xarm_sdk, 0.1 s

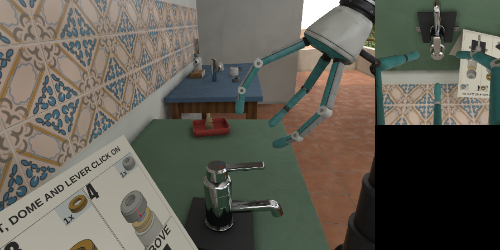R 414 64 253, 54 -21 -82, 70 65 29, 85, tips 0 -49 199, 42 24 200, -42 25 199. Base. Camera 596 433 426, -11 -92 -39, -98 15 -8
arm.set_servo_cartesian([414.0, 64.0, 252.9, 160.2, 29.5, 122.7])
arm.set_gripper_position(411)
arm.move_thumb(0.0, -48.6, 199.1)
arm.move_index(42.3, 24.3, 199.6)
arm.move_middle(-41.8, 24.6, 199.4)
base.move(0.0, 0.0, 0.0)

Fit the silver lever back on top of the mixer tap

finish()
